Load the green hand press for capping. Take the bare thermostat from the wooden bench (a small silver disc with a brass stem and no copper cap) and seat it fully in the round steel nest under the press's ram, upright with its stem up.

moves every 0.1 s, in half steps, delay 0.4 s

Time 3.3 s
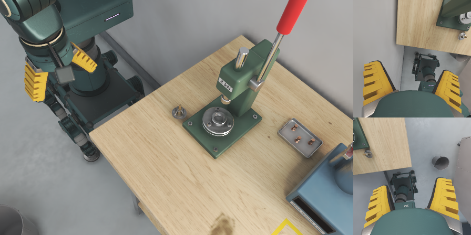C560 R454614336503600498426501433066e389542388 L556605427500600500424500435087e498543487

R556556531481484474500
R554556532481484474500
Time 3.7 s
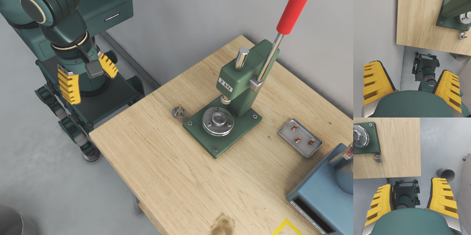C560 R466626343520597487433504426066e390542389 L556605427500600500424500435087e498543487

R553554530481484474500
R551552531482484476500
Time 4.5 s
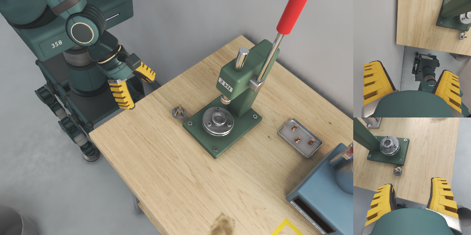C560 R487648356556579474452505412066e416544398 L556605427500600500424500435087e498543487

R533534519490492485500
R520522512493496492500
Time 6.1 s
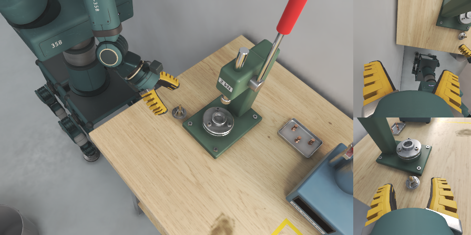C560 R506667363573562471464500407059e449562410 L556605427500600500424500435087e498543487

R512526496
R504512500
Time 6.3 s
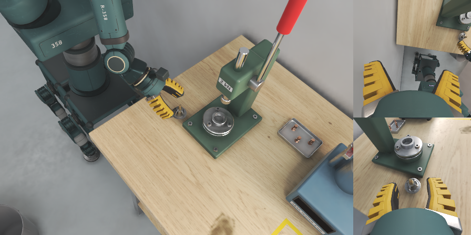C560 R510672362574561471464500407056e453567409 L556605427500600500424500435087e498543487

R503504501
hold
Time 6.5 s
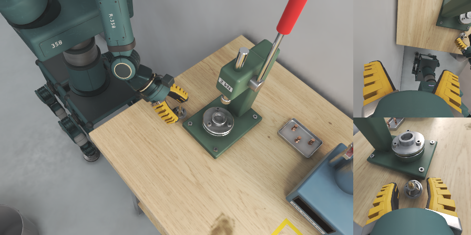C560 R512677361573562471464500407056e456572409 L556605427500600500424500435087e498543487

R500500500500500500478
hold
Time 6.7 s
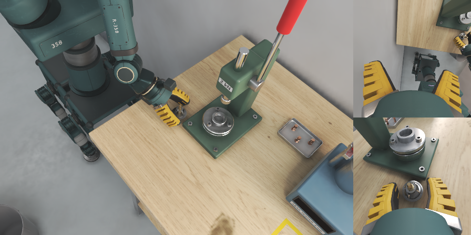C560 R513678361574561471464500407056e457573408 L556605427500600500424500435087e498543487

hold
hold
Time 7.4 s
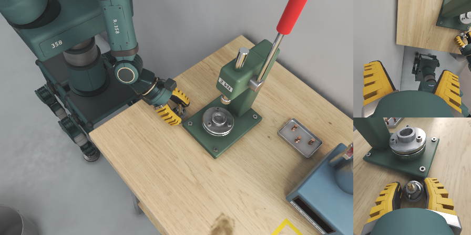C560 R513678361574561471464500407041e457573408 L556605427500600500424500435087e498543487

R500474500
R500462500
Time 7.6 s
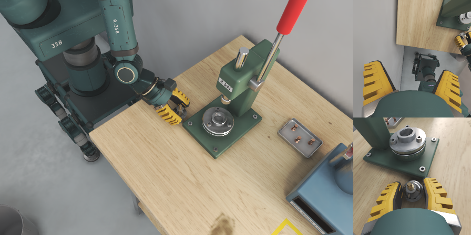C560 R513678361574561471464500407041e457573409 L556605427500600500424500435087e498543487

R500462500
R500472500
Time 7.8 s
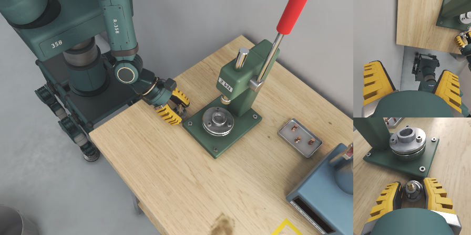C560 R513678361574561471464500407041e456573409 L556605427500600500424500435087e498543487

R500484500
R500494500
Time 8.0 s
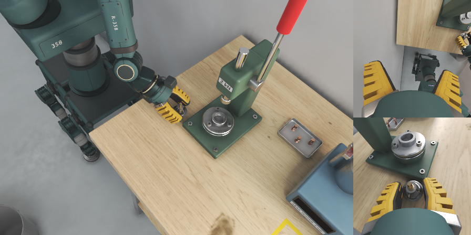C560 R513674361574561471464500407041e454570409 L556605427500600500424500435087e498543487

hold
hold
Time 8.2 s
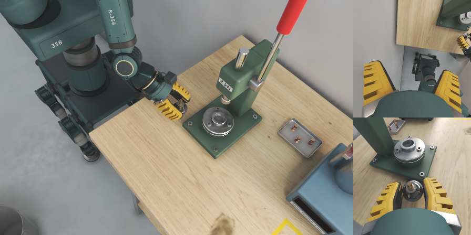C560 R513670361574561471464500407041e452567409 L556605427500600500424500435087e498543487

R510490497
R519480494500502500500
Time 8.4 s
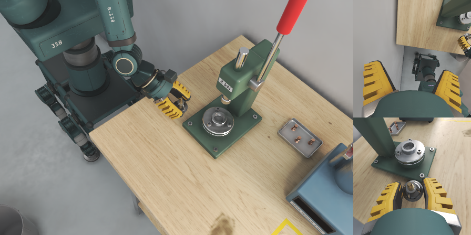C560 R513670361574561471464500407041e452566409 L556605427500600500424500435087e498543487

R534466491500506500500e497490511
R546458489500510500500e498490517
R558458482500514500500e504498516
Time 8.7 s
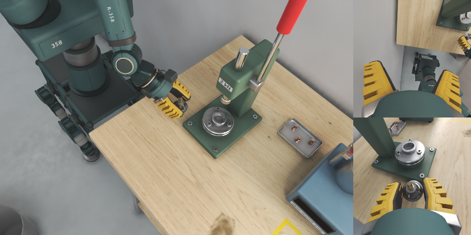C560 R513670361574561471464500407041e452566409 L556605427500600500424500435087e498543487

R563464477500514500500e510508510
R560480472500512500500
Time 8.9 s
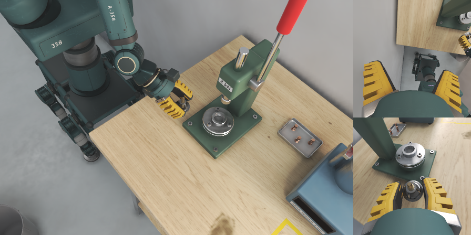C560 R515667360573561471463500407041e451565410 L556605427500600500424500435087e498543487

R551494472500510500500
R537504480
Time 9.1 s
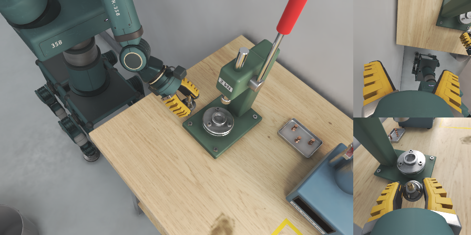C560 R521662359572561468459500409041e451565411 L556605427500600500424500435087e498543487

R525504487
R511502494
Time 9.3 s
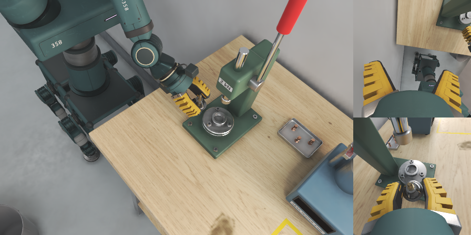C560 R528659356570561464455500411041e453566411 L556605427500600500424500435087e498543487

R505500497
hold
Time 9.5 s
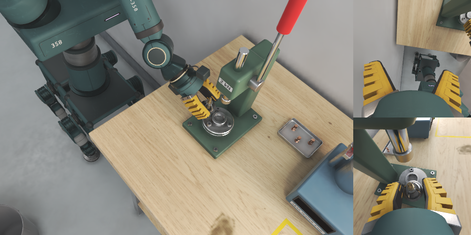C560 R533659353569562462452500413041e454569410 L556605427500600500424500435087e498543487

hold
hold
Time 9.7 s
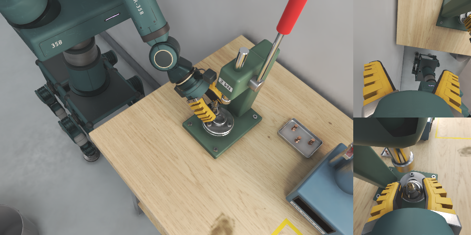C560 R535659352569562462451500413041e455570409 L556605427500600500424500435087e498543487

hold
hold
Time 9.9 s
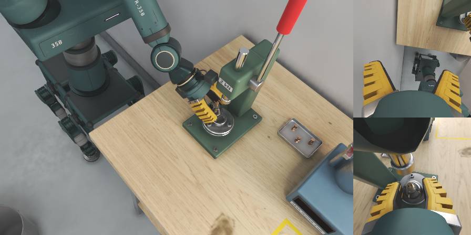C560 R535659352569562462451500413041e455570409 L556605427500600500424500435087e498543487

R509502495
R516504491
R518506490
R513506491
R509504495
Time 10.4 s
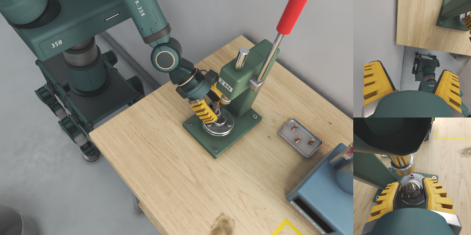C560 R535659352569561462452500413041e455571409 L556605427500600500424500435087e498543487

R503504501
hold
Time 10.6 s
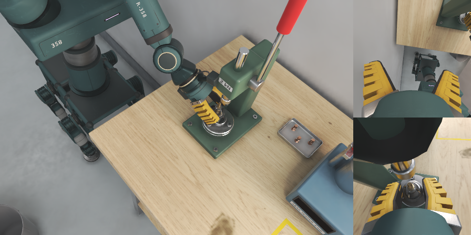C560 R538660351569561462452500413041e456572407 L556605427500600500424500435087e498543487

hold
hold
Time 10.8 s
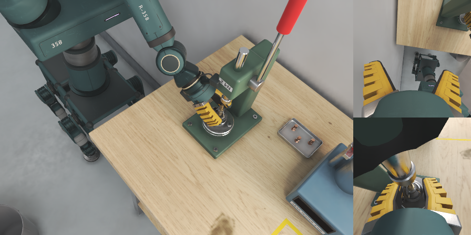C560 R539661350569562462451500413041e456573407 L556605427500600500424500435087e498543487

hold
hold
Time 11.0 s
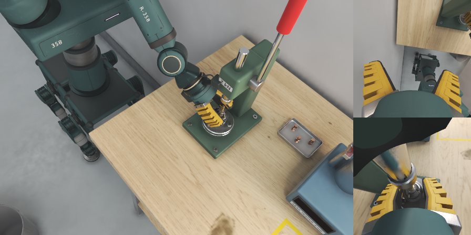C560 R539661350569562462452500413041e456573407 L556605427500600500424500435087e498543487

R500504500
R500508500
R499512498
R500512500
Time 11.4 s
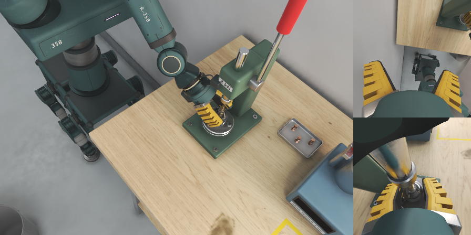C560 R539661350569562462452500413041e456573407 L556605427500600500424500435087e498543487

R500512500
R500510500
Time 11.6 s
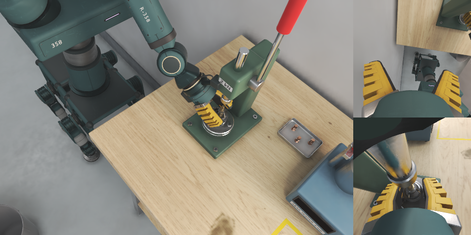C560 R539662350569561462452500413041e457574407 L556605427500600500424500435087e498543487

R500506500
hold
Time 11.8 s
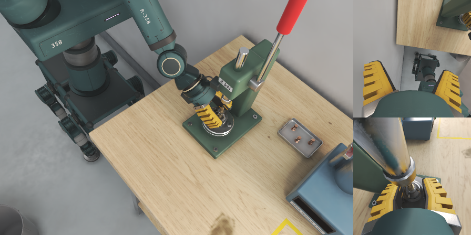C560 R539663350569561462452500413041e457575407 L556605427500600500424500435087e498543487

hold
R500500500500500500517
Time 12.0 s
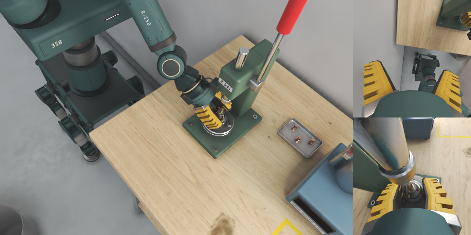C560 R539664350569562462452500413040e458576407 L556605427500600500424500435087e498543487

hold
hold
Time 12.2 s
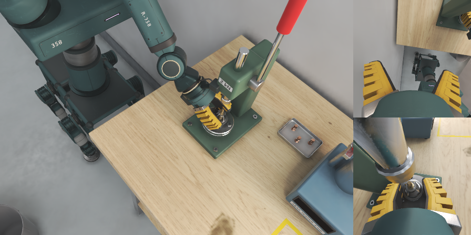C560 R539664350569561462451500413040e458576407 L556605427500600500424500435087e498543487

hold
hold
hold
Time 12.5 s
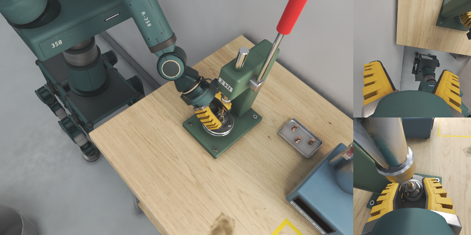C560 R539664350569561462451500413041e458576407 L556605427500600500424500435087e498543487

hold
R493492504
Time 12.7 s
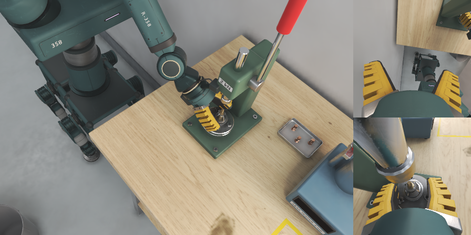C560 R539665350569561462451500413056e458576407 L556605427500600500424500435087e498543487

R482482510
R467470518
R454464525
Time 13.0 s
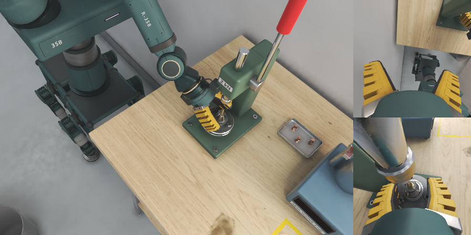C560 R539664350569561462451500413056e458576407 L556605427500600500424500435087e498543487

R442458531
R436456537
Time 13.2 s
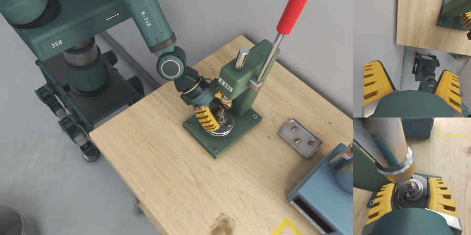C560 R538663351569561462451500413056e457574408 L556605427500600500424500435087e498543487

R438458533
R451466527
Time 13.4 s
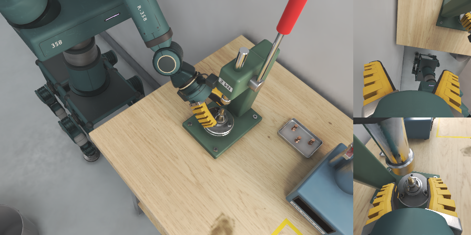C560 R534660353569561462451500413056e454568410 L556605427500600500424500435087e498543487

R465476519e476470527
R477486512e486484521
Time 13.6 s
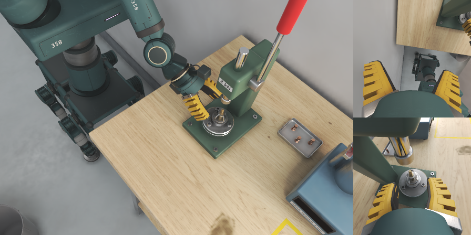C560 R527655356569561462451500413056e450562414 L556605427500600500424500435087e498543487

R489494506e491492509
R496498500e496496502
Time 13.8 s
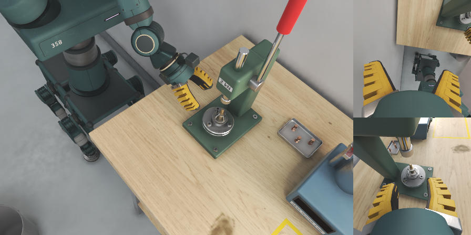C560 R521651360569561462452500413056e446557417 L556605427500600500424500435087e498543487

R500500500e500498500
hold
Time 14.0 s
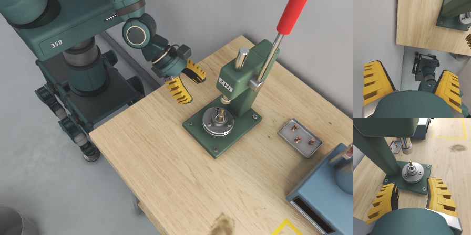C560 R518649362569561462452500413056e444555419 L556605427500600500424500435087e498543487

hold
hold
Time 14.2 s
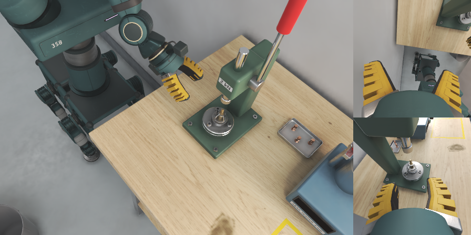C560 R517648362569561462452500413056e444554420 L556605427500600500424500435087e498543487

hold
hold
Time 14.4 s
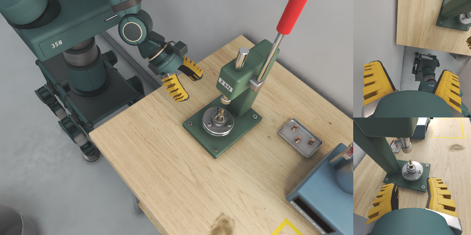C560 R517648362569561462451500413056e444554420 L556605427500600500424500435087e498543487

hold
hold
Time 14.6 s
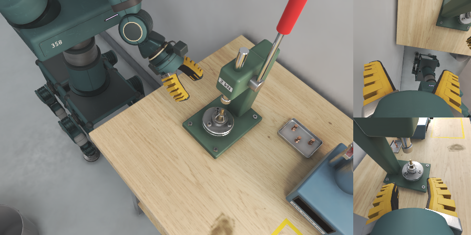C560 R517648362569561462451500413056e444554420 L556605427500600500424500435087e498543487

hold
hold
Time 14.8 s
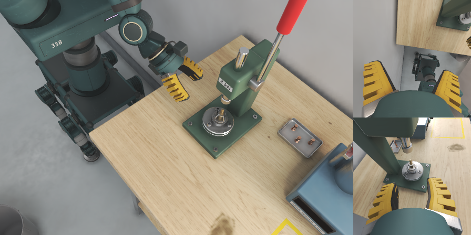C560 R517648362569561462451500413056e444554419 L556605427500600500424500435087e498543487

hold
hold
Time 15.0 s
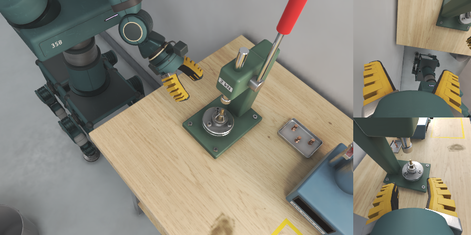C560 R517648362569561462451500413056e444554420 L556605427500600500424500435087e498543487

hold
hold
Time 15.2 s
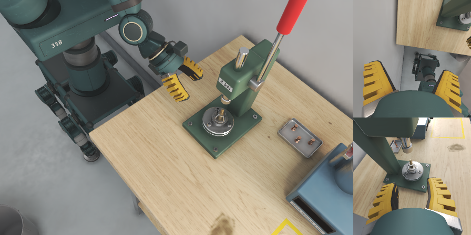C560 R517648362569561462451500413056e444554419 L556605427500600500424500435087e498543487

done
